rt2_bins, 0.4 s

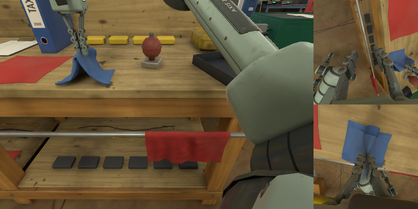R 674 -256 957, 0 0 -100, -70 -71 0, 3. L 651 103 1047, 25 -24 -94, 66 -67 34, 44. Camera 131 -62 1107, 58 -58 -58, -70 -71 0

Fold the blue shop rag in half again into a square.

0 105 109 170 135 120 129 255 128 128 128 128 128 128 158
